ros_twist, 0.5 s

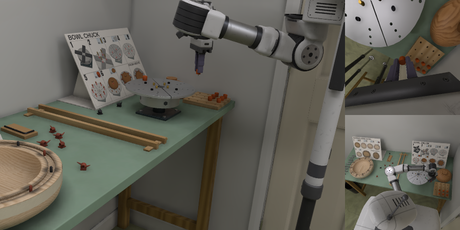R 624 -148 165, -2 -2 -100, 70 -72 0, 18. Base. Camera 92 1239 468, 39 -86 -32, -90 -44 8

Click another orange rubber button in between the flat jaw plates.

twist: {linear: {x: 0.169, y: 0.166, z: -0.001}, angular: {x: 0.01, y: -0.02, z: 0.00}}
gripper: {position: 0.000}
cmd_vel: {linear: {x: 0.000, y: 0.000}, angular: {z: 0.000}}
